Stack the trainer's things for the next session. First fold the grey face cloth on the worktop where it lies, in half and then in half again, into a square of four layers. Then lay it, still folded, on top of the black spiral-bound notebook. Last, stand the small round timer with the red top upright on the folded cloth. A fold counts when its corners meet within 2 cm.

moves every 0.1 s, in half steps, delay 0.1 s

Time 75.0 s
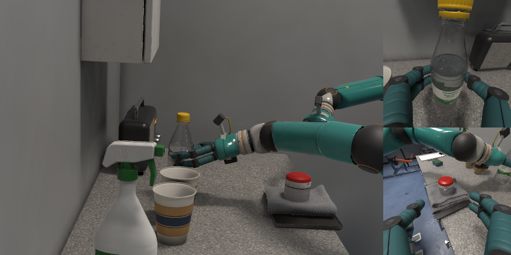C514 R583596601463540416409500541086t500448645i512551646m488550646e674565677 L499601578407532518519500598054t500538645i512467646m488466647e592570505

Lt500502500i500498500m500498500
Lt500503500i500497500m500497500
Lt500504500i500496500m500496500
Lt500510500i500488500m500488500
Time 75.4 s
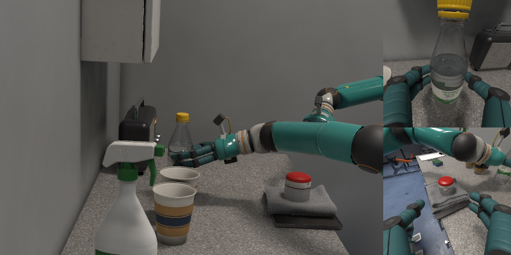C514 R583596601463540416409500541086t500448645i512551646m488550646e674565677 L499601578407531518519500598060t500540645i512464647m488463647e592570505

Lt500514500i500483500m500484500
Lt500511500i500486500
hold
hold
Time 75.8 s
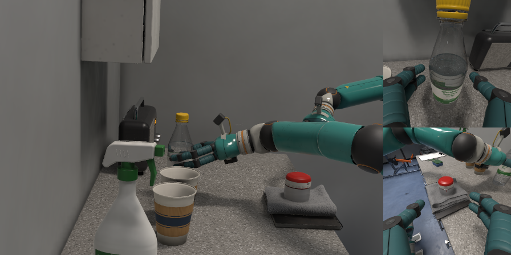C514 R583596601463540416409500541086t500448645i512551646m488550646e674565677 L499601579407532518519500598088t500553645i512448647m488448647e592570505

hold
L502500500
L516498496
L533494493
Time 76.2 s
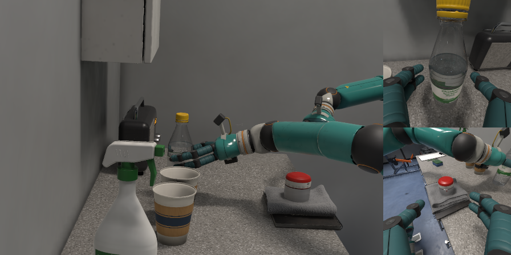C514 R583596601463540416409500541086t500448645i512551646m488550646e674565677 L500601578407532518519500598090t500554645i512447647m488447647e592570505

L553490488
L568486485
L575478477
L573472467
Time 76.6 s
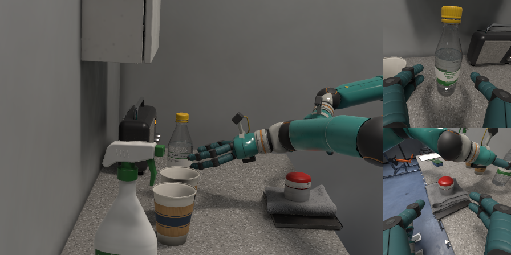C514 R583596601463540416409500540086t500448645i512551646m488550646e674565677 L512598576407531518519500598090t500554645i512447647m488447647e593564498

L565464459e515452449
L555458453e521450446
L550454448
L547456446
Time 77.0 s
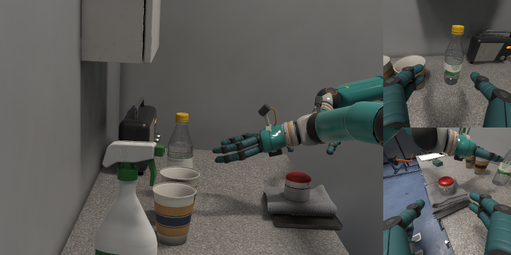C514 R583596601463540416409500540086t500448645i512551646m488550646e674565677 L525590566407531518519500598090t500554645i512447647m488447647e596554487

L541460454
L532468462
L518480478
L506494492
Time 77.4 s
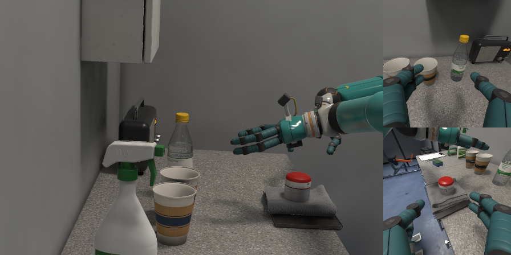C514 R583596601463540416409500540086t500448645i512551646m488550646e674565677 L534582557407531518519500598090t500554645i512447647m488447647e600548475

hold
hold
hold
hold
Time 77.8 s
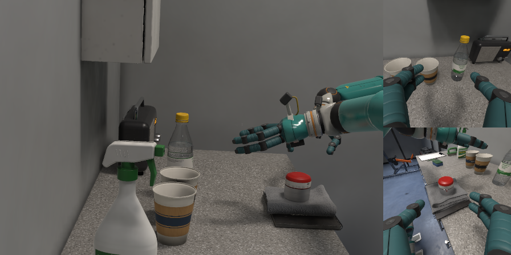C514 R583596601463540416409500541086t500448645i512551646m488550646e674565677 L534582557407532518519500598090t500554645i512447647m488447647e601547474

hold
hold
hold
hold
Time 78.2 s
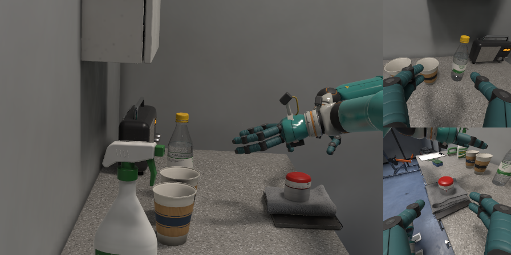C514 R583596601463540416409500541086t500448645i512551646m488550646e674565677 L534582557407532518519500598090t500554645i512447647m488447647e601547474

hold
hold
hold
hold
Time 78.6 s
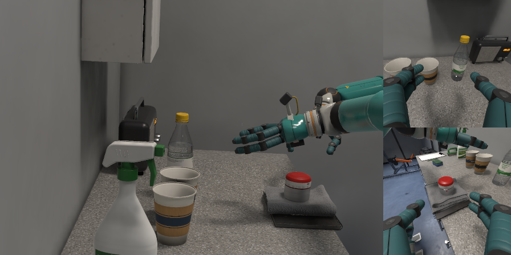C514 R583596601463540416409500541086t500448645i512551646m488550646e674565677 L534582557407532518519500598090t500554645i512447647m488447647e601547474

done
